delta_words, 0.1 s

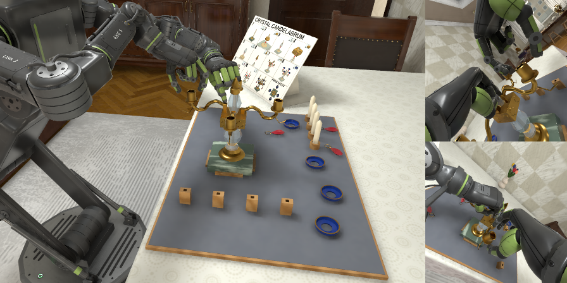R -58 367 839, 18 98 -2, 98 -18 -10, 46, tips 15 16 124, 24 77 125, 7 77 125, -10 40 66, -21 39 60. L 39 399 835, 28 71 -64, -10 69 72, 0, tips 21 -44 80, 17 -47 124, 6 -43 74, -10 -40 66, -22 -39 60. Base. Camera 616, 1 54 84, 100 -1 0

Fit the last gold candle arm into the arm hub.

R left 2 up 12 away 1 open 1t500500500i500500500m500500500r500500500l500500500 L down 2 tipaway 0t501499501i500501500r500500500l500500500 B500500500
